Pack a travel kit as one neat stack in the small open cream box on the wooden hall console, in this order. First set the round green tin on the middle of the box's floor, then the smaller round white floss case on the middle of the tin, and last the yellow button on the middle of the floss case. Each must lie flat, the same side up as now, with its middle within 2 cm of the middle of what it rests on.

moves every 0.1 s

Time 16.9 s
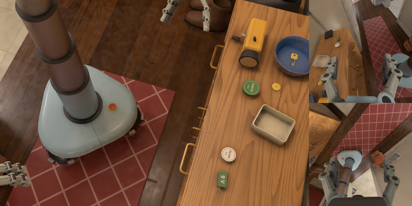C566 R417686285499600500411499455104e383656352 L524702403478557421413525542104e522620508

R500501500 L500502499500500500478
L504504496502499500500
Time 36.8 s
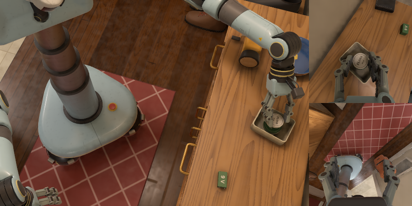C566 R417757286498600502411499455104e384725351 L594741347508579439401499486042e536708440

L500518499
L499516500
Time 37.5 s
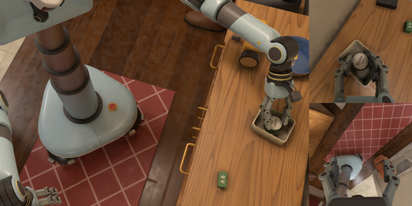C566 R416757286498600502411499455104e384725351 L594745347508579439401500486042e535709439

L500507500500500500514
L500507500500500500510
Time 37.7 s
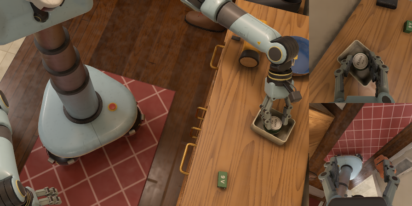C566 R416757286498600502411499455104e384725351 L594745347508579439401500486044e535709439

hold
hold
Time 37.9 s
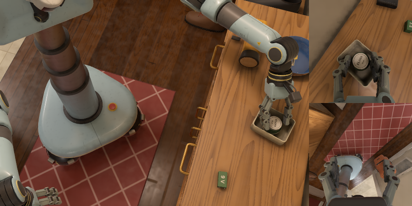C566 R417757286498600502411499455104e384725351 L594746347508579439401500486053e535709439

L499497500
L499483500
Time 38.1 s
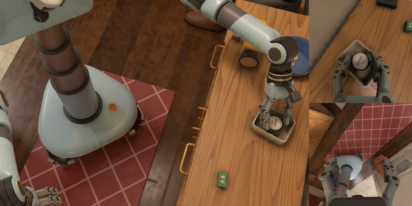C566 R417757286498600502411499455104e384725351 L594744346508579439401500486053e535709439

L501475506503502500500
L504478516509505500500
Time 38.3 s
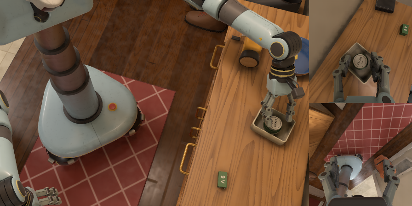C566 R417757286498600502411499455104e384725351 L594738347508579440401500487053e537707440

L506488525513507500500
L508498531515508499500
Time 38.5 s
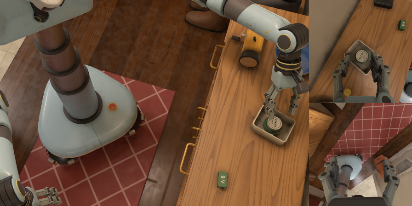C566 R417757286498600502411499455104e384725351 L596734352505584447400501492053e539703439

L509505535517509499500
L509507537517509500500
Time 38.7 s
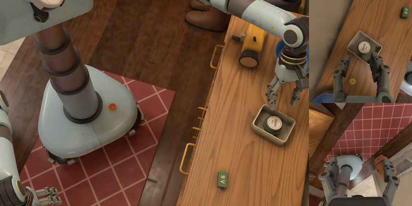C566 R417757286498600502411499455104e384725351 L598733359503590456400503498053e541701439

L508510536517508500500
L509512536517508499500
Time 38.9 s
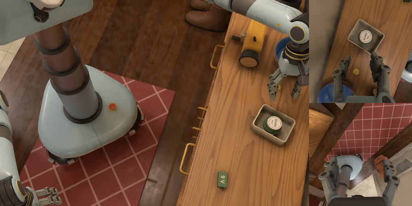C566 R417757286498600502411499455104e384725351 L599734367501594467400503505053e542699438

L508516535517509499500
L508521533517509499500
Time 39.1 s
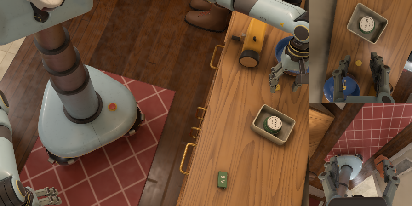C566 R417757286498600502411499455104e384725351 L601736374500598478401503511053e543698438

L506527527517508499500
L504530518515507499500
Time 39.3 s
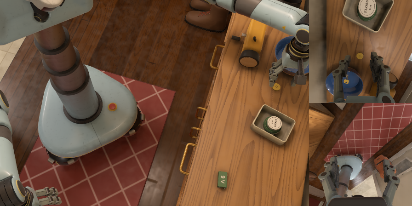C566 R417757286498600502411499455104e384725351 L603740380500599490402502517053e542698436

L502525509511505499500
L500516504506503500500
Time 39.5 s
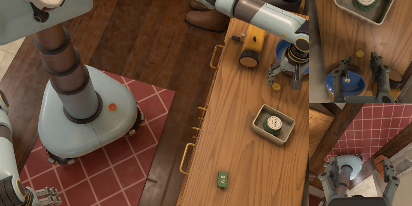C566 R417757286498600502411499455104e384725351 L603744382500600498402500521053e541698432

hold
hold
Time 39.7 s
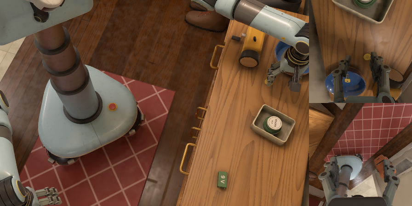C566 R417757286498600502411499455104e384725351 L603745382499600499403500522053e541698431

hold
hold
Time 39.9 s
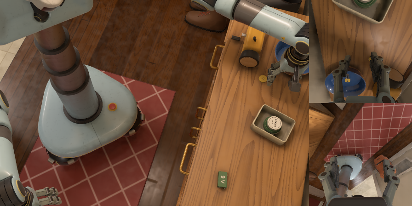C566 R417757286498600502411499455104e384725351 L603745382500600500403500522053e541698431

L489506509501494499500
L478506517501488499500
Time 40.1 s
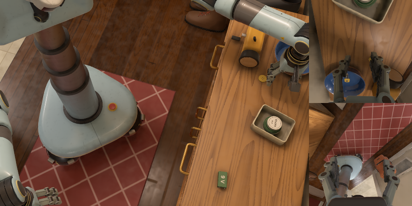C566 R417757285498600502411499455104e384725351 L602745383500600500402500519053e541699433

L474506521500487500500
L478505518500489501500
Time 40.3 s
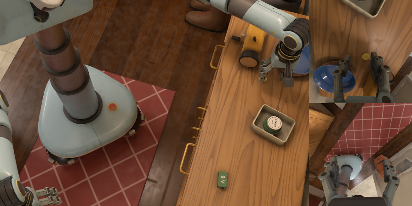C566 R417757286498600502411499455104e384725351 L596745387501600500400501510053e540702442

L486506510500493501500
hold
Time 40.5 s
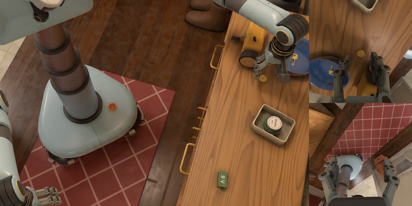C566 R417757286498600502411499455104e384725351 L593745390501600500400501504053e540703447

hold
hold
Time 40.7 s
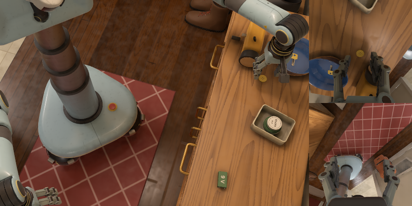C566 R416757286498600502411499455104e384725351 L593745390501600500400501504053e540703447

L500515502500500501500
L500524503
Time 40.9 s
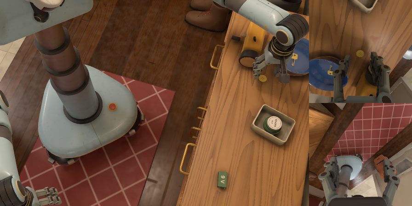C566 R416757286498600502411499455104e384725351 L593746390500600500400500504053e540703447

L500528503500500501500
L501524502
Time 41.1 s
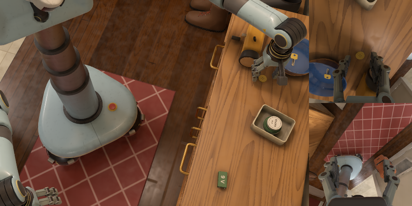C566 R417757286498600502411499455104e384725351 L593751391499600501400499504053e539704447

L500519501
L499515501
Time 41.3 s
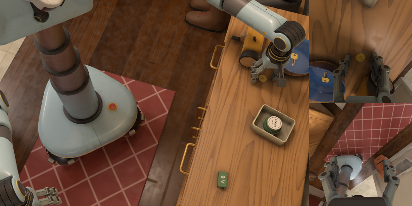C566 R417757286498600502411499455104e384725351 L593754391499600501400499504053e538705447

L500511500
hold
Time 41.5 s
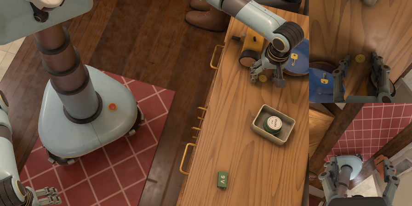C566 R416757286498600502411499455104e384725351 L593755391500600500400500504052e538706447

hold
L499508500500500501490
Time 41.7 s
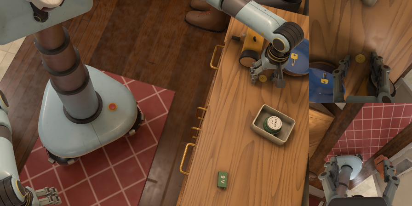C566 R416757286498600502411499455104e384725351 L593755391500600500400500504053e538706447

L499508500500500501490
L499508500500500500473
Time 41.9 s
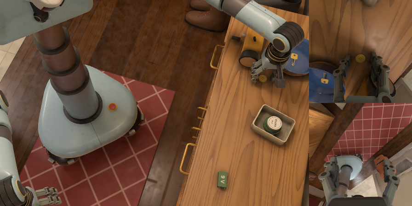C566 R416757286498600502411499455104e384725351 L593755391500600500400500504049e538705447

hold
hold
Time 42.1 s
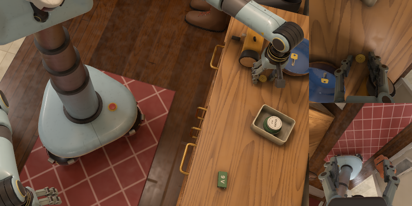C566 R416757286498600502411499455104e384725351 L593755391500600500400500504037e538706447

L500509501500500501500
hold
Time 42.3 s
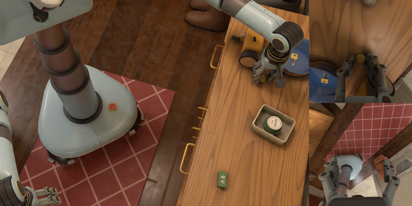C566 R416757286498600502411499455104e384725351 L593755391500600500400500504027e538706447

hold
L500507501500500500497
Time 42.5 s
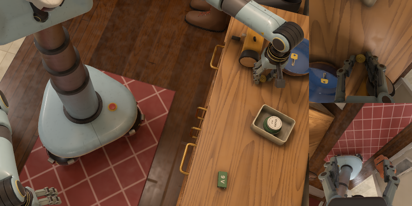C566 R416757286498600502411499455104e384725351 L593755391500600500400500504027e538706447

L500497500
L501485500
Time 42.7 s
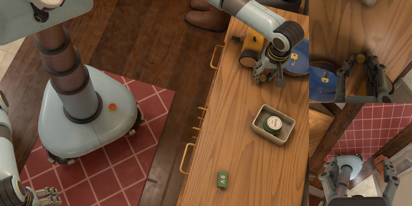C566 R417757286498600502411499455104e384726351 L593754391500600500400500504027e538705447

L501473500
L500471500
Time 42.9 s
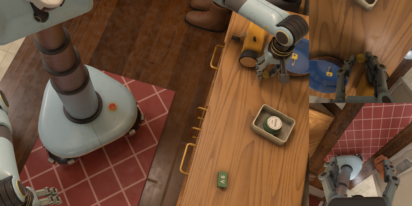C566 R417757286498600502411499455104e384725351 L594745391500600500400500504027e540703448

L500483500
L499498500500501501500
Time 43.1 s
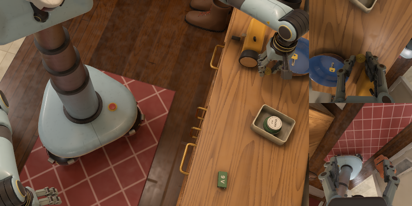C566 R416757286498600502411499455104e384725351 L593741391500600500400500504027e541701448

hold
hold
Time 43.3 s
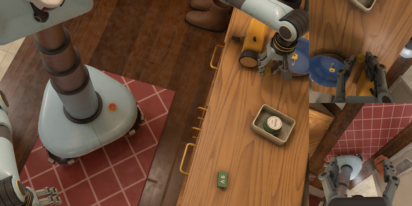C566 R417757286498600502411499455104e384725351 L593741391499600500400499505027e541701448

L501497488498500500500
L501489473497500500500
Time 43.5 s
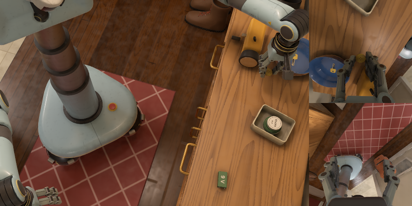C566 R417757286498600502411499455104e384725351 L594739388499600498400499505027e541701447

L501486459496500500500
L501489451495499500500
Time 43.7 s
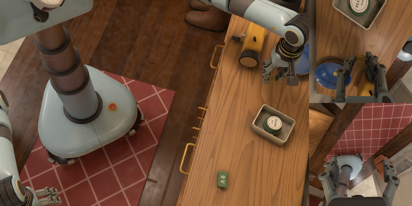C566 R416757286498600502411499455104e384725351 L594735378499600495400499504027e541701438

L501491447495499501500
L500493446495500500500
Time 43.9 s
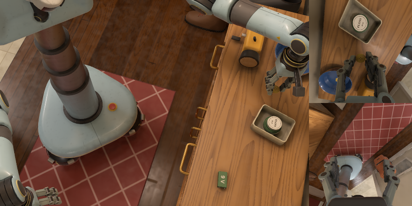C566 R417757286498600502411499455104e384725351 L594733367497600492400498504027e540699427

L500499446495500500500
L501507449495500500500
